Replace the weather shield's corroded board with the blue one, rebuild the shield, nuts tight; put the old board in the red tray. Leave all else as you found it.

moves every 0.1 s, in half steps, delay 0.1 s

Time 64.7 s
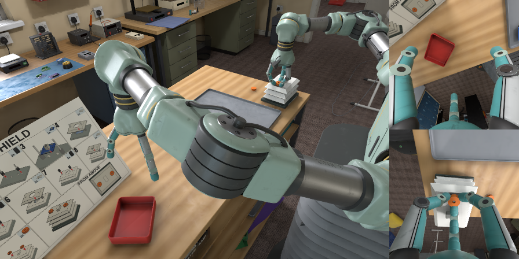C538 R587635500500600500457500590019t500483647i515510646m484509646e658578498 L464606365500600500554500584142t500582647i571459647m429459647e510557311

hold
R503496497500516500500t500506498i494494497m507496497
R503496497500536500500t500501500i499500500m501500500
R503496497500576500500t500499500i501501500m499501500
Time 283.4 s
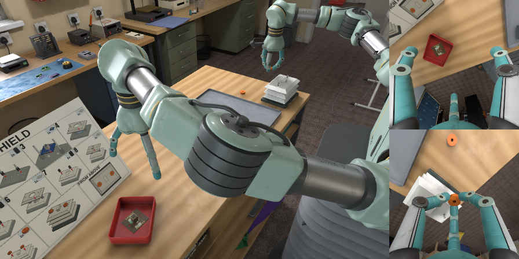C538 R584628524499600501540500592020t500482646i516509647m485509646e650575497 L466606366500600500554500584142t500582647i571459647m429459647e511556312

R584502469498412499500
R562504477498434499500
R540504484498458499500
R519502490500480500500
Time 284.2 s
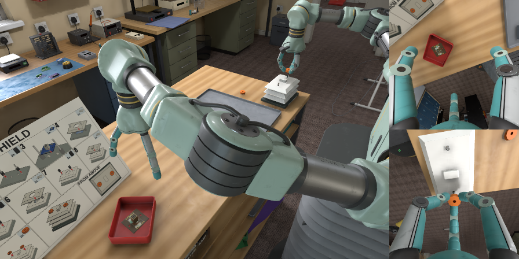C538 R602629518499600500477500597020t500482646i516509647m485509646e669577496 L466606366500600500554500584142t500582647i571459647m429459647e511557312

R501512498500470497500
R503514497500464500500
R503512497500470500500m510496495
R501506498502480501500
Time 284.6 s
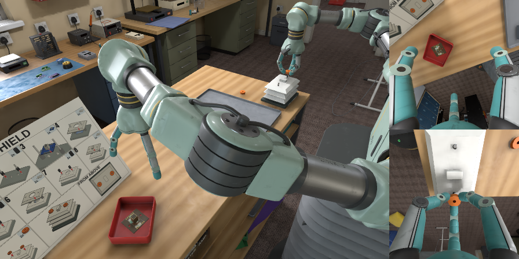C538 R602631518500600500460500592020t500482646i516509647m485509646e669577496 L466606366500600500554500584142t500582647i571459647m429459647e511557312

R498504499
hold
R500500497
R501498496
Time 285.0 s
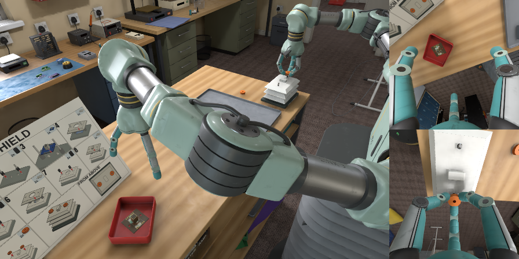C538 R602632518500600500456500590020t500482646i516509647m485509646e669578497 L466606366500600500554500584142t500582647i571459647m429459647e511557312

R504498495
R505498497
R506498500
hold
R502498501
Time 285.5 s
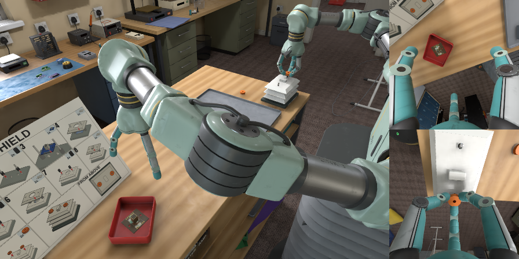C538 R602633518500600500456500590020t500482646i516509647m485509646e670578496 L466606366500600500554500584142t500582647i571459647m429459647e511557312

R500498500
hold
R498498499
R500500497
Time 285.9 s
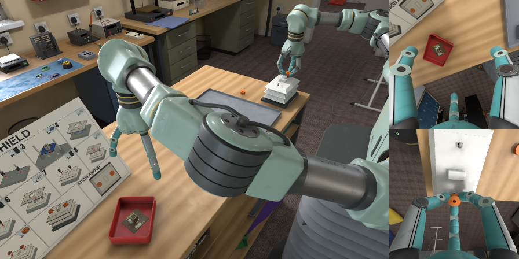C538 R602633518500600500456500590020t500482646i516509647m485509646e669578497 L466606366500600500554500584142t500582647i571459647m429459647e511557312

R500502497
R501506498
hold
hold
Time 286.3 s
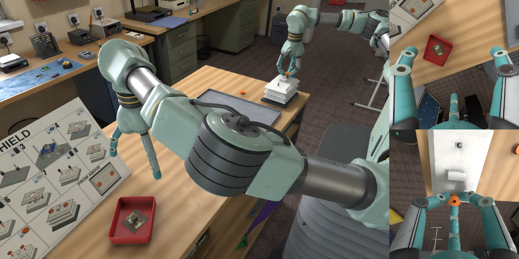C538 R602634518500600500456500590020t500482646i516509647m485509646e669578497 L466606366500600500554500584142t500582647i571459647m429459647e511557312

hold
R503502497
R503504497
R503506497
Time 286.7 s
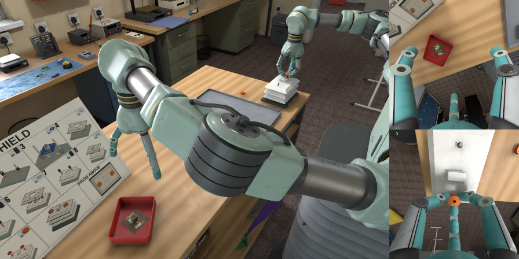C538 R602634518500600500456500590020t500482646i516509647m485509646e669579497 L466606366500600500554500584142t500582647i571459647m429459647e511557312

R501502498500508500500
R501502498500550500500
R501502498500596500500
R501500498500632500500
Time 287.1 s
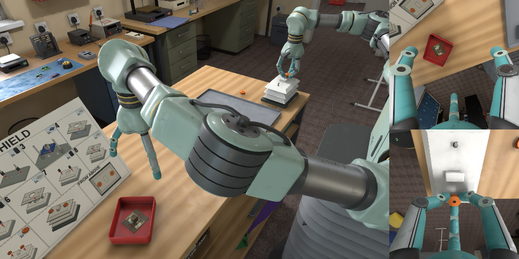C538 R602635518500600500471500596019t500482646i516509647m485509646e669579497 L466606366500600500554500584142t500582647i571459647m429459647e511557312

R501500498500644500500
R501500498500646500500t501508496i487494493m509495496
R501502498500646500500
R501502498500646500500
